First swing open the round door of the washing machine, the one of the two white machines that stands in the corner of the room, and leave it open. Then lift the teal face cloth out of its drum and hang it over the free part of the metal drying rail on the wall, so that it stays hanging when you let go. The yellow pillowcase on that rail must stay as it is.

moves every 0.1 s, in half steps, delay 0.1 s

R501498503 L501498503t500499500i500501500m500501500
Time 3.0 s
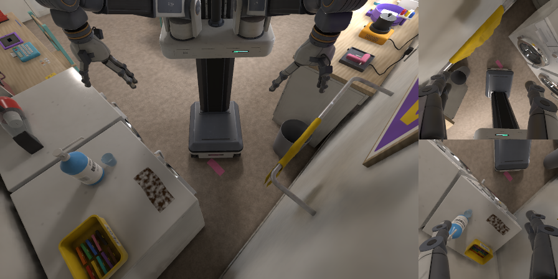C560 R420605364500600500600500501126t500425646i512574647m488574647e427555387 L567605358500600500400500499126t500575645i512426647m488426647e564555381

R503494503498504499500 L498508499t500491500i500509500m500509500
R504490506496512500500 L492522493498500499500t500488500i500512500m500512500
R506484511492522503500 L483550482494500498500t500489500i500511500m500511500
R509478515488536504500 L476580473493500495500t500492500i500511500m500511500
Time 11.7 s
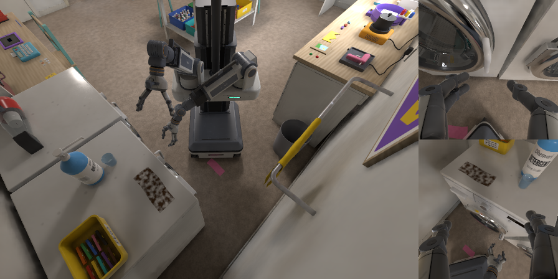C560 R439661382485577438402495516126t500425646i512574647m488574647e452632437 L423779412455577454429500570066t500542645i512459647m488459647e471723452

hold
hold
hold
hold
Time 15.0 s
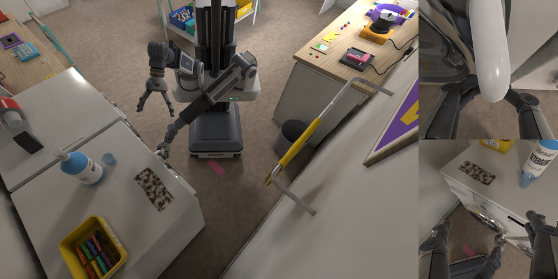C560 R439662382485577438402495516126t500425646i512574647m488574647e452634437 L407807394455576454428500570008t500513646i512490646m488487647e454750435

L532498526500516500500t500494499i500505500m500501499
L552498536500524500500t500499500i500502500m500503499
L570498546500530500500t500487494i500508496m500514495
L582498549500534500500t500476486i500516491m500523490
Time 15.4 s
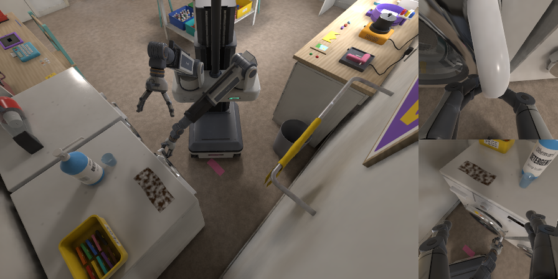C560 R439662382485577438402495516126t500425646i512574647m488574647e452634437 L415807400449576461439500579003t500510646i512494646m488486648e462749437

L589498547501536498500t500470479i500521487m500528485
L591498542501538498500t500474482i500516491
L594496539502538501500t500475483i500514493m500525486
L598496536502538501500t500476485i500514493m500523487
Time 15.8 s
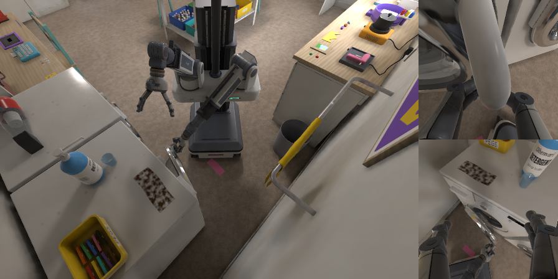C560 R439662382485577438402495516126t500425646i512574647m488574647e452634437 L434808411441577476463501593000t500503642i512501641m488492646e483748440

L602496531502536501500
L604496525502536501500i500515492
L604496521503534499500
L604496515503532499500i500514493
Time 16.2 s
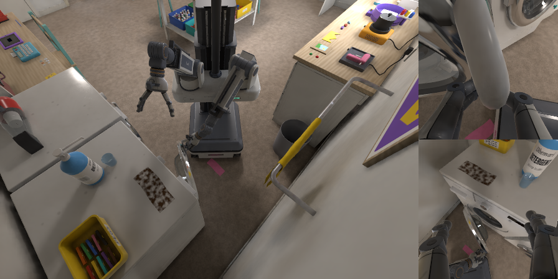C560 R439662382485577438402495516126t500425646i512574647m488574647e452634437 L455807417436576491488501599000t500503642i512502641m488493646e504746440

L607496509504530500500t500477485
L606496505504530500500m500523487
L607496498503530499500
L606496494503530497500
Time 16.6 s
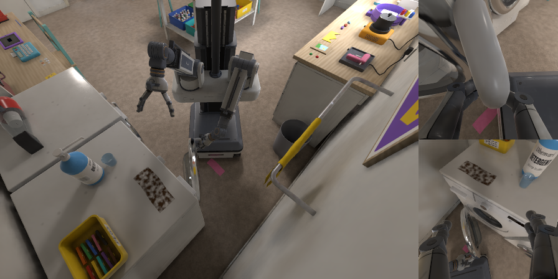C560 R439662382485577438402495516126t500425646i512574647m488574647e452634437 L478807420435576506509501600000t500503643i512502642m488493646e523746436

L607496487503528497500
L606496483502528496500t500475483
L605496476502528496500
L603496471503524497500
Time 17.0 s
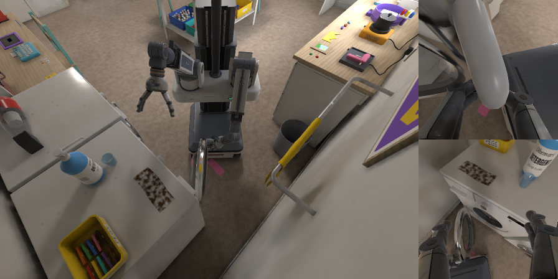C560 R439662382485577438402495516126t500425646i512574647m488574647e452634437 L500807417438576518529501596000t500503642i512502641m488493646e539746428

L603496464503520497500
L601496459502516496500
L600496452502512496500
L596496446502508496500i500513493
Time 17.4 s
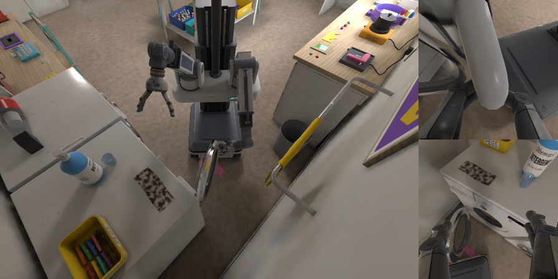C560 R439662382485577438402495516126t500425646i512574647m488574647e452634437 L522807410440576526542501591000t500502642i512504641m488493646e554747417

L593496441502508496500
L589496437t500477484
L586496432503502497500
L582496426i500508495
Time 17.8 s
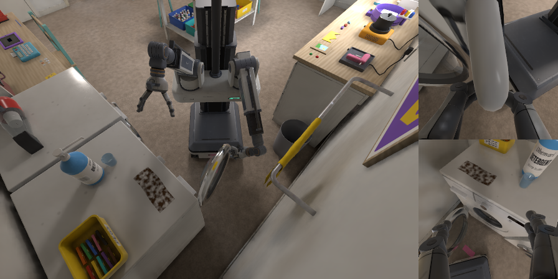C560 R439662382485577438402494516126t500425646i512574647m488574647e452634437 L542807399442576529546501589000t500500641i512508639m488494645e570748404

L580496420502500496500t500478485i500507496
L575496418502498496500i500505498
L569496416502496496500t500479486
R501504498500502500500t500505500i500495500m500495500 L560496417502494496500
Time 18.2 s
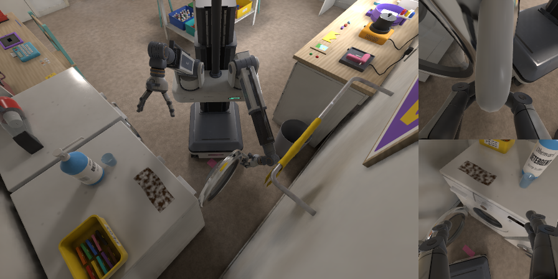C560 R439662382485577438402494516126t500425646i512574647m488574647e452634437 L559807383442576530547501588000t500499640i512512635m488494645e584750389

R504514491501506498500 L552496422502492496500i500501501
R509532478502512496500t500504500i500496500m500496500 L537494437502490494500
R514552465502518494500t500504500i500496500m500496500 L522494457502490494500i500499504
R517568457502522494500i500496500m500496500 L510494471t500489494i500499503m500512494
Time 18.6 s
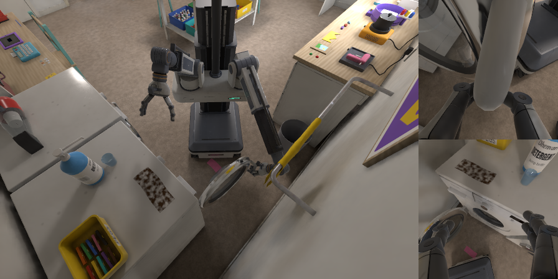C560 R441668378483578439403496523121t500430646i512568647m488568647e454636435 L569808370441575529546501589000t500499640i512516632m488493646e595751375

R518578456502526494500t500503500 L501494481t500501500i500500501m500501500
R517584457502528496500 L497490486t500501500i500498501m500499499
R517586459498530499500t500512503i500491502m500491502 L496486483t500502500i500496502m500498499
R514588465497530501500t500502500i500498500m500498500 L508472480t500501500i500494502m500498499
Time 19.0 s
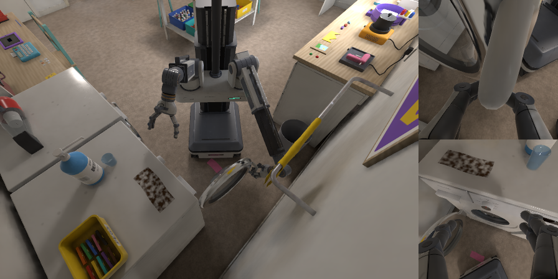C560 R445686369474579445409499542112t500435646i512564647m488564647e461648425 L570807367441576529545501589000t500503641i512516632m488491647e597751371

R510590470495530502500t500510501i500491501m500491501 L526448474t500508501i500483507m500493500
R506588474492528503500t500495498i500504499m500504499 L541432474502494496500t500522503i500464512m500483500
R502584479492526503500i500505499m500505499 L551426480502490496500t500535504i500449513m500476499
R500568485494522504500 L557432497499482497500t500531506i500444513m500479497
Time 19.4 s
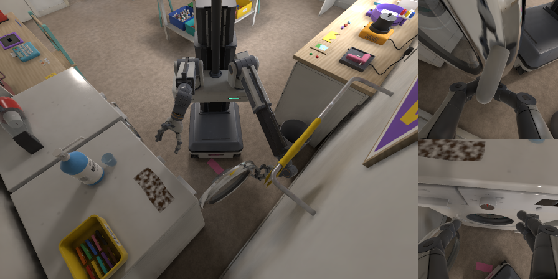C560 R446705362460577449420499561104t500439647i512560648m488560648e468665417 L576797361442577527542500591000t500502637i512509633m488478647e601744368

R497546490494516504500 L562440517497470497500t500527508i500446510m500485498
R499524497 L559448531497462497500i500468500m500496498
R499508502498502499500 L557450534496460498500i500487498m500501499
L552450536496462498500i500506500m500508501
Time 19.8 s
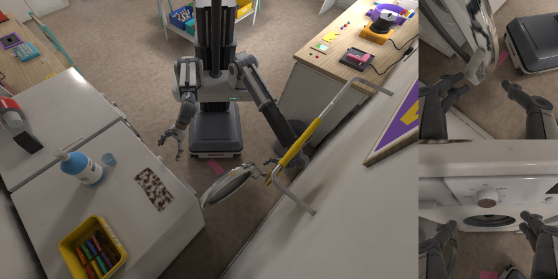C560 R446715360454574451427500568111t500435646i512564647m488564647e472675414 L588785365439578512521502598061t500532645i512448646m488460645e612732377

L550452536496462498500i500519502m500509502
L548452537498462499500i500521502m500508502
L547452539498462499500
L544452540496462500500m500502500
